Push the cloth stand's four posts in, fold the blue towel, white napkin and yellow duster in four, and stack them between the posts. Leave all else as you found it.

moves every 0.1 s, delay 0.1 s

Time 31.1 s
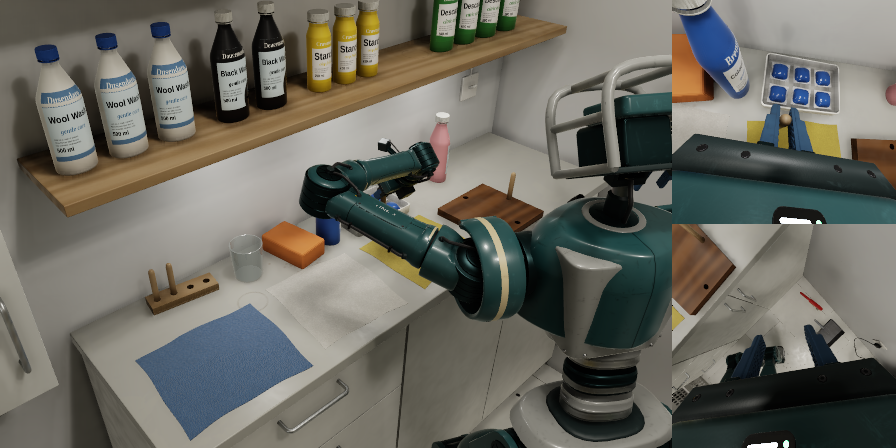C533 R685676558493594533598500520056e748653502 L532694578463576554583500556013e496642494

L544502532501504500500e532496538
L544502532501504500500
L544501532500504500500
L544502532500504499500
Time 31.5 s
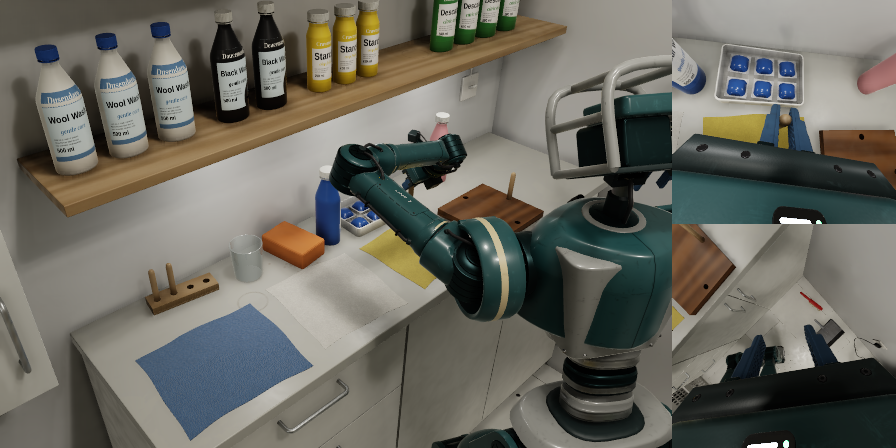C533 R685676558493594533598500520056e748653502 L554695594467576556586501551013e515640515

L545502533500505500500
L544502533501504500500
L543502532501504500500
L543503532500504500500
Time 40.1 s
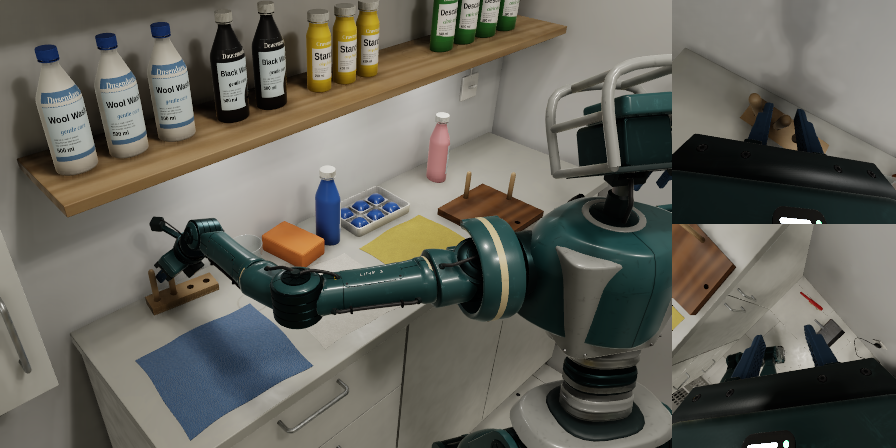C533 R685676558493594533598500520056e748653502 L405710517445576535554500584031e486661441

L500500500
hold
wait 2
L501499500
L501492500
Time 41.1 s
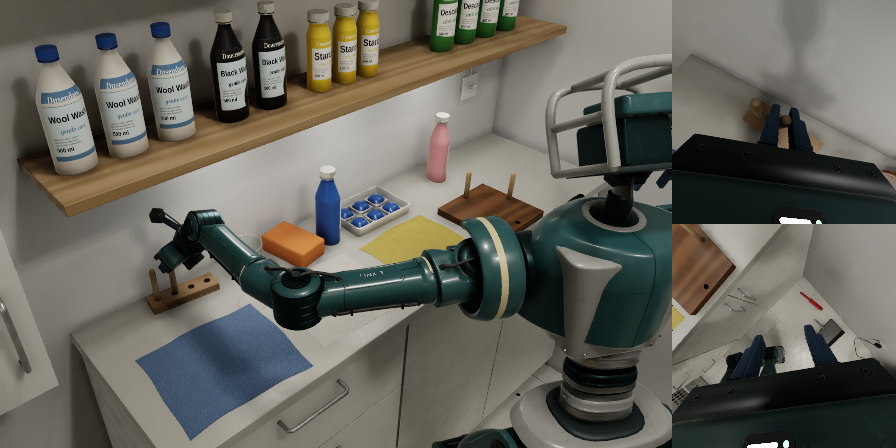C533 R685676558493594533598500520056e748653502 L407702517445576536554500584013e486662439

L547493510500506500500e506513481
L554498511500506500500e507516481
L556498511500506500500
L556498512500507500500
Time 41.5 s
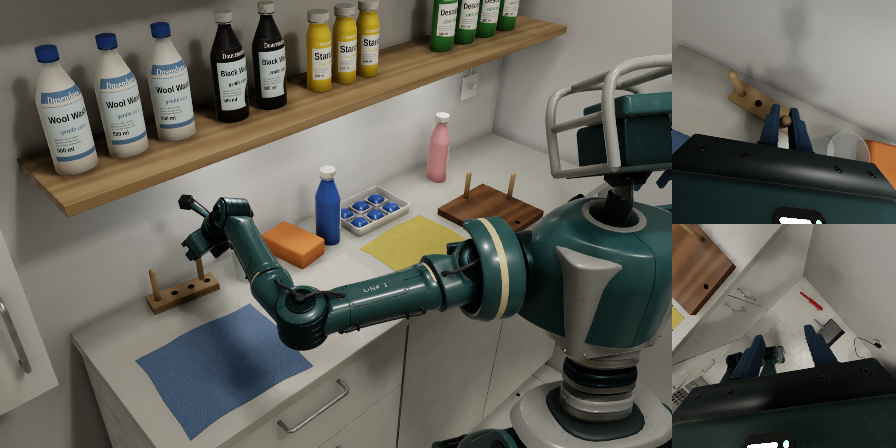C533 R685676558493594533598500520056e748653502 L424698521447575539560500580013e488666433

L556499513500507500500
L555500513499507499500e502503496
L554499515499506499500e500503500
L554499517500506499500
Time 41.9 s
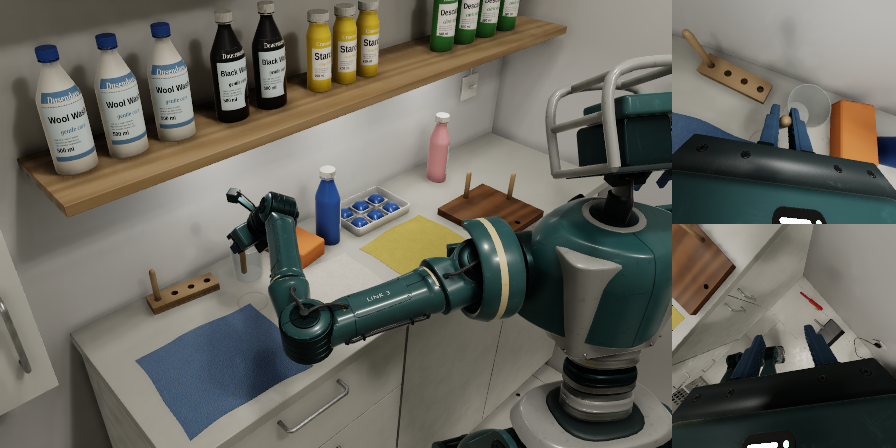C533 R685675558493594533598500520056e748653502 L449697526451575544567500574013e490669429

L553500518500507499500
L553500519500507500500
L553500520500507500500
L553500520500507499500
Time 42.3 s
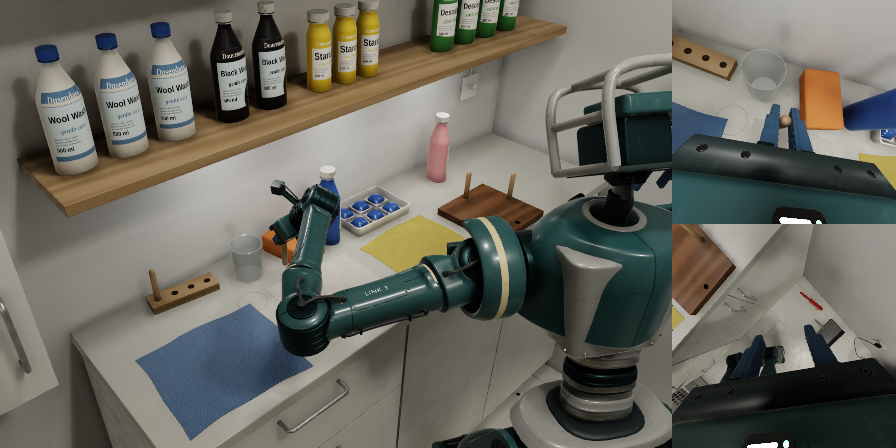C533 R685676558493594533598500520056e748653502 L475697535456575549575500566013e488664435

L552500520500506499500
L552499520500506500500
L553499520499507500500
L553499520500507499500
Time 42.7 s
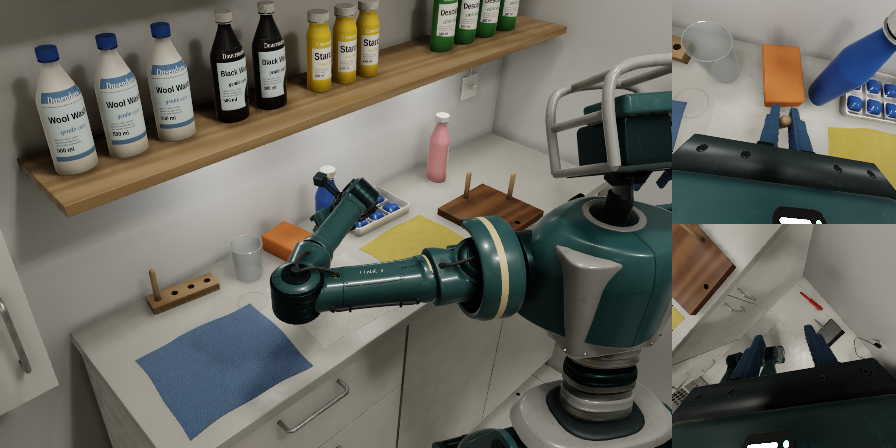C533 R685676558493594533598500520056e748653502 L495697542460575553580500560013e485659445

L552500520500506499500e501478547
L553500520500507500500e505473550
L551498520500507500500e510476551
L552499520500506500500e514479553
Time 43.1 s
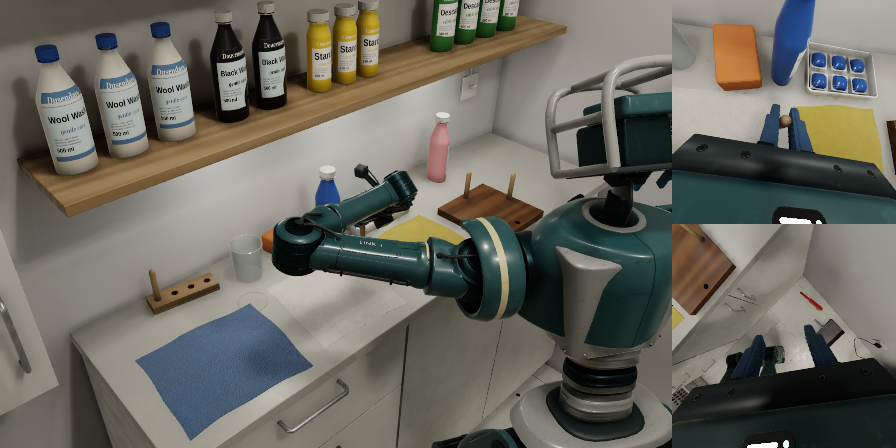C533 R685676558493594533598500520056e748653502 L521696552466575556586500551013e486646471

L553500520500506500500
L552499520500507500500
L552499520500507499500
L552499520500507499500
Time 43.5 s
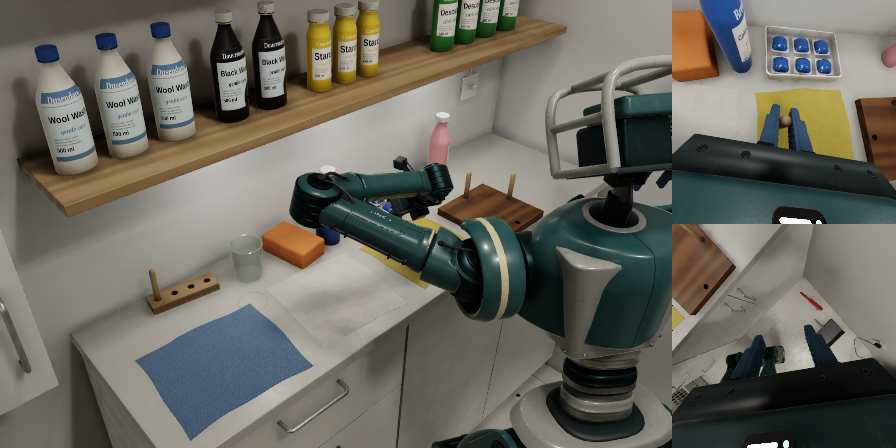C533 R685676558493594533598500520056e748653502 L541696560471575559590501544013e493641488

L552499520500507500500
L552499520500506500500e538490541
L553500520500506500500
L552500520500507500500
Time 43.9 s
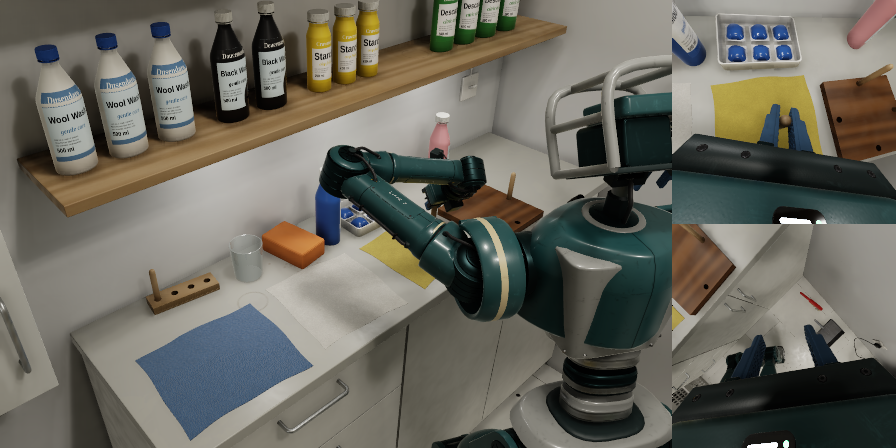C533 R685675558493594533598500520056e748653502 L564696568477576561594500535013e508636508

L552501520500507499500
L552501520500507499500
L552502519501507500500
L551502519501506500500
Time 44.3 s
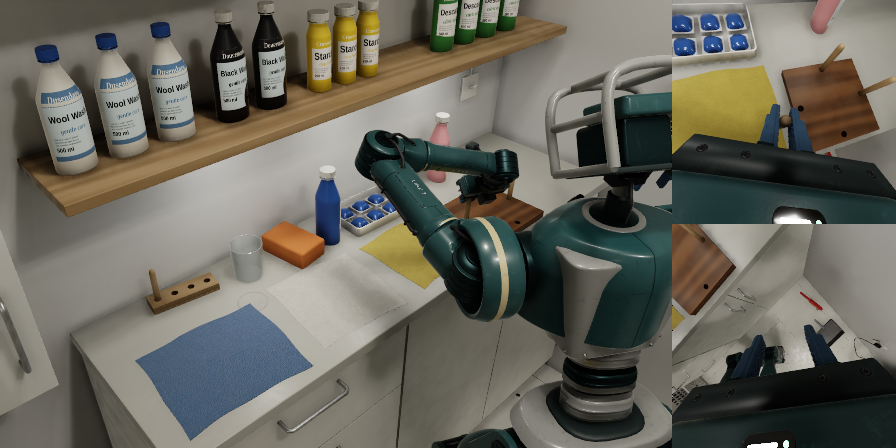C533 R685676558493594533598500520056e748653502 L590696578484576563597500525013e530637524

L551502520500506500500
L551502520500507500500
L550503519501507500500
L542506516501506499500
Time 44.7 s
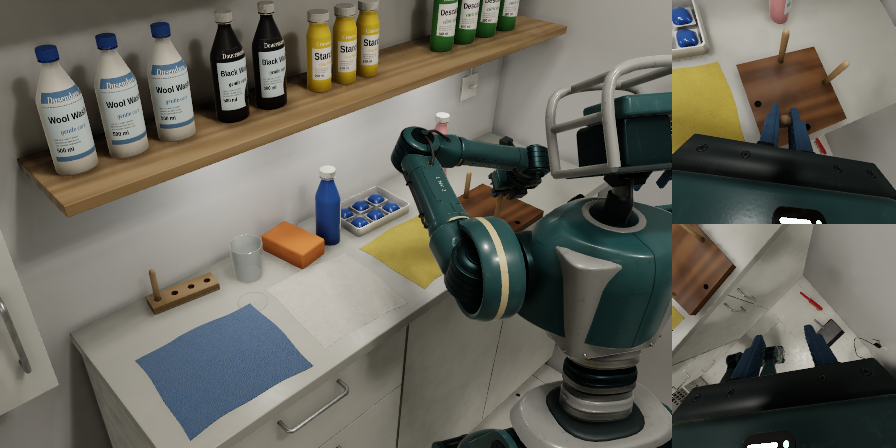C533 R685676558493594533598500520056e748653502 L613698586490576564599500515013e550640531

L529508511500504499500
L514506507500502500500
L503502503
hold
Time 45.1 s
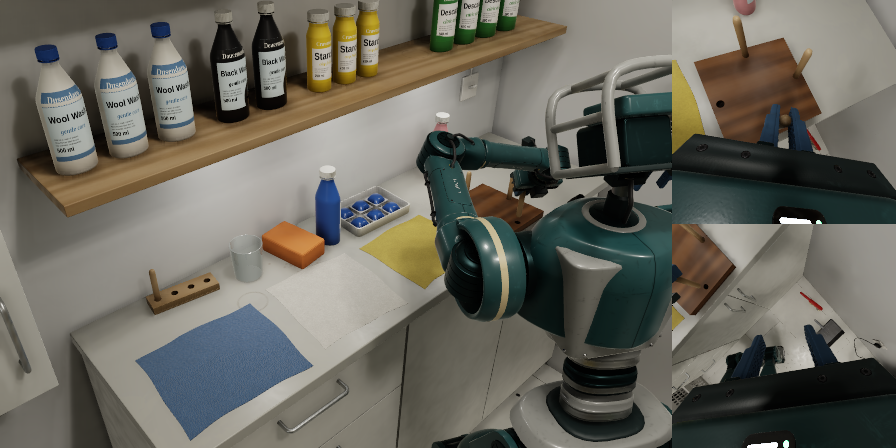C533 R685676558493594533598500520056e748653502 L624700590493576565599500511013e557642532

hold
hold
hold
L499500500
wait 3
L501504499
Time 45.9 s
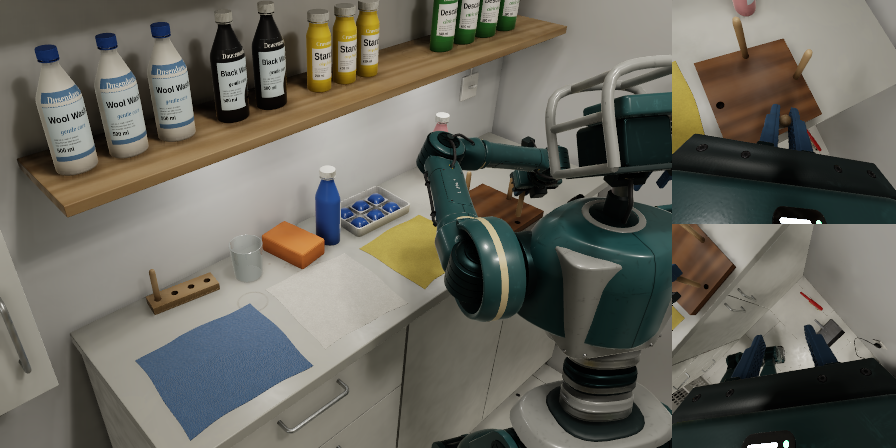C533 R685676558493594533598500520056e748653502 L623700591493576565599500511013e557642532

L502507498
L502509498
L502509499
L501508501
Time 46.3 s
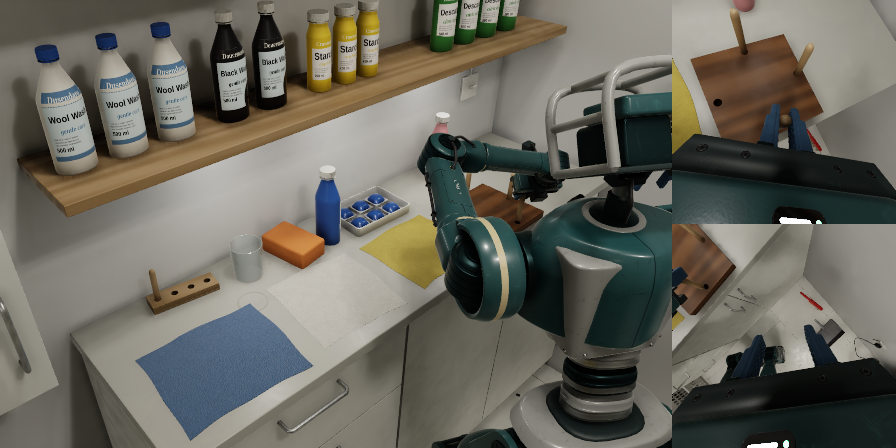C533 R685676558493594533598500520056e748653502 L624703590493576565599500511013e557643533

L500506503
L499505503
L499506503
L499507501
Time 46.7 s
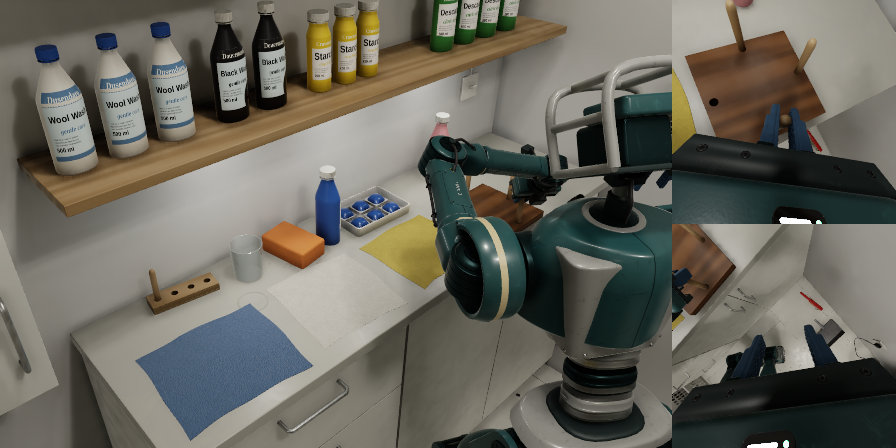C533 R685676558493594533598500520056e748653502 L624706591493576565599500511013e558645533

L500509499
L500509499
L500507500
hold
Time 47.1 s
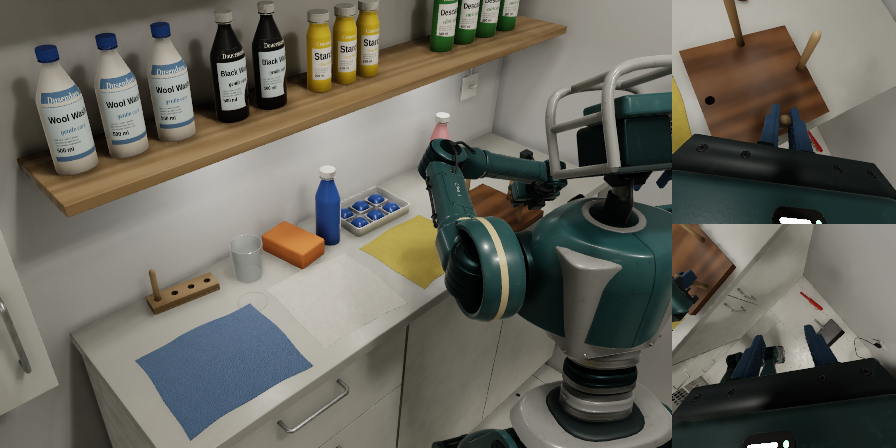C533 R685676558493594533598500520056e748653502 L624709591493575565599500511013e558647533

hold
L500503500
hold
hold
L500502500
L500501500500500500518
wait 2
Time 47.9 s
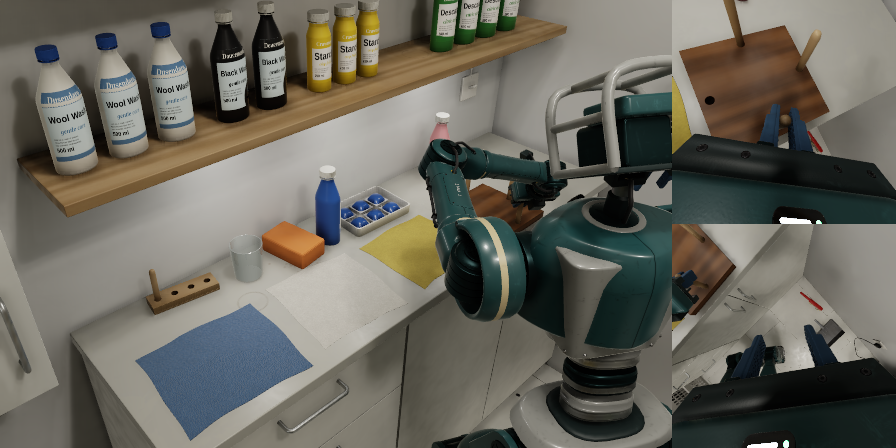C533 R685676558493594533598500520056e748654502 L624710591493575565599500511020e558647533

hold
L500498500
L500491499
L499482499
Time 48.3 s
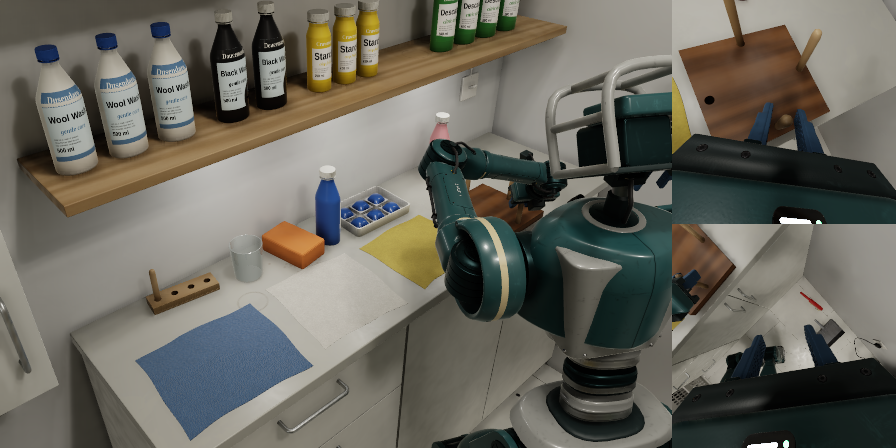C533 R685676558493594533598500520056e748653502 L624709591493575565599500511031e558646533

L497472497
L492467495
L473474488499496500500
L452486482499492499500
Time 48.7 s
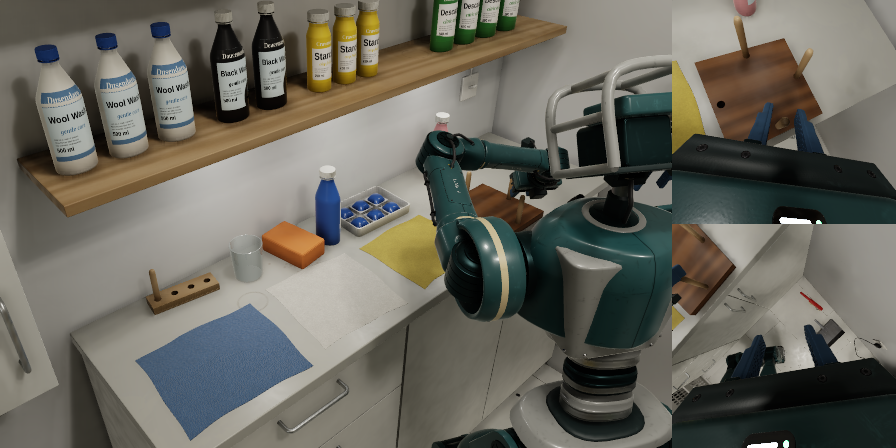C533 R685676558493594533598501520056e748653502 L622699590493575565599500511031e555641532

L441495478499491499500
L438497477499491500500
L438498477499491500500
L438499477499491500500
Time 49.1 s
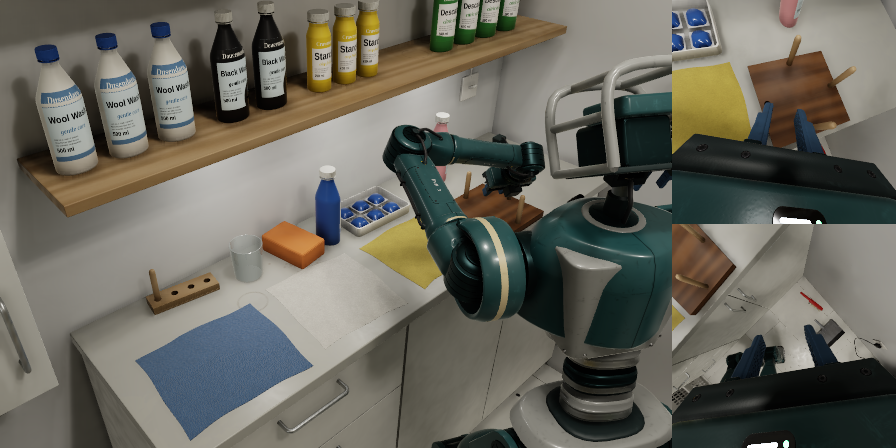C533 R685676558492594533598501520056e748654502 L599694581486576563597499523031e535636526

L436500476499490500500
L436499476499490499500
L437500476499491499500
L438501476499491500500e458503457
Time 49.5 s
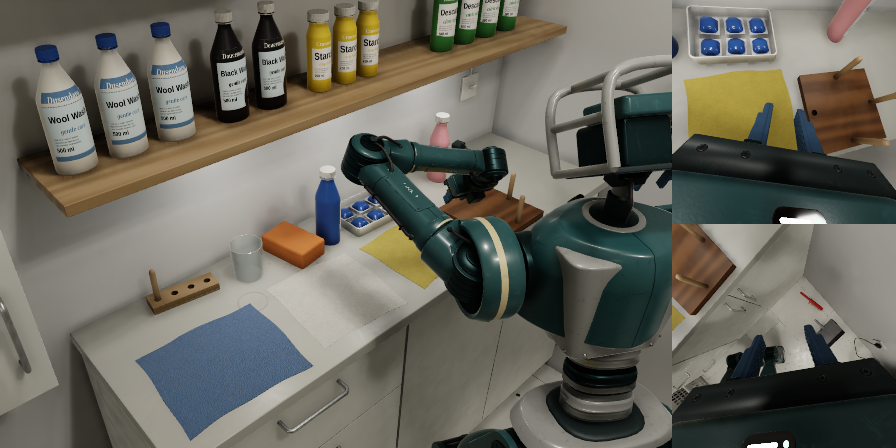C533 R685676558492594533598501520056e748654502 L572693571479577560593498536031e514636513

L438502476499490500500e461505453
L438502477499490500500e464510450
L437502476499491500500
L439501476499491500500
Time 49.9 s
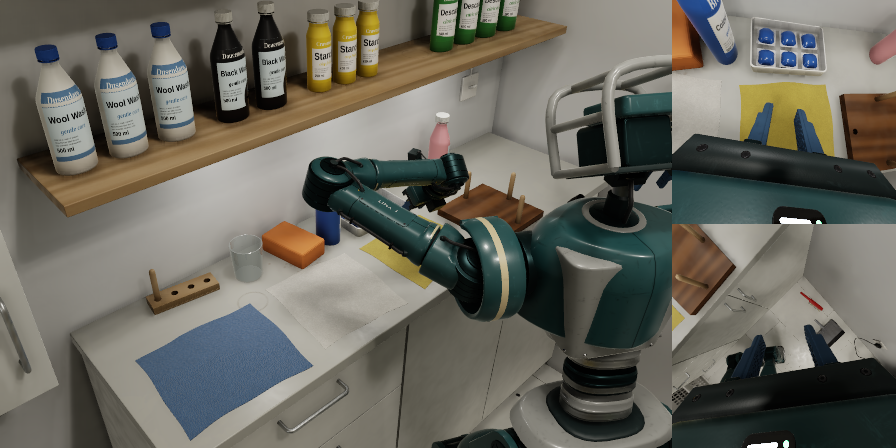C533 R685676558492594533598501520056e748653502 L544694561471578556588498548031e496639492

L438501476499490500500
L438501477499490500500
L438501477499491499500
L439500477499491499500
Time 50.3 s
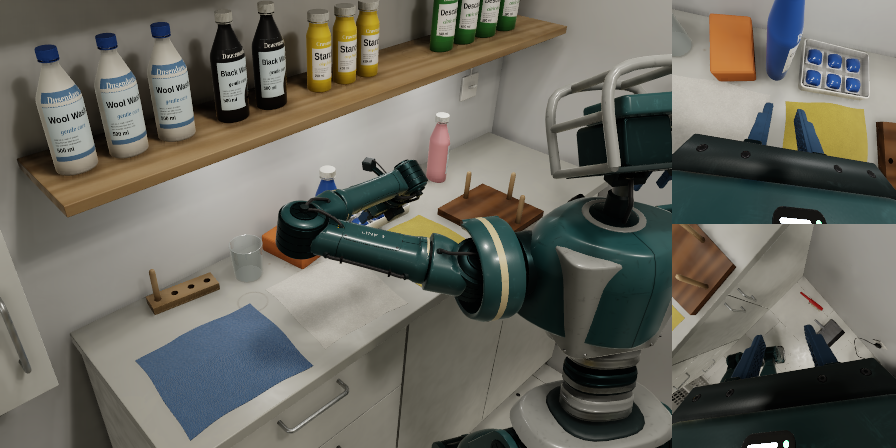C533 R685676558492594533598501520056e748653502 L517694550464579550580498560031e486648467

L438500476499491500500
L438501476499491500500
L438501476499490500500
L439501477499491500500e507517471
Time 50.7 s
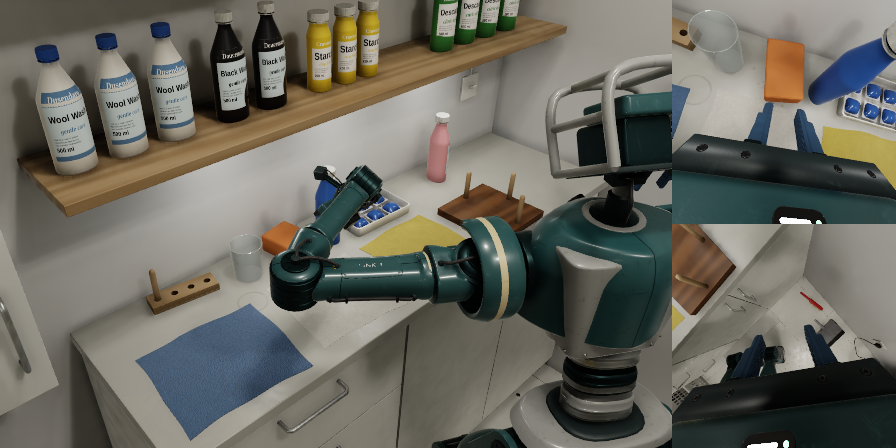C533 R685676558492594533598501520056e748653502 L487694539459580543570498571031e486660442

L438501477499491500500e506516475
L439501477500491500500e506513482
L439501477500491500500e505510486
L439501477499491500500
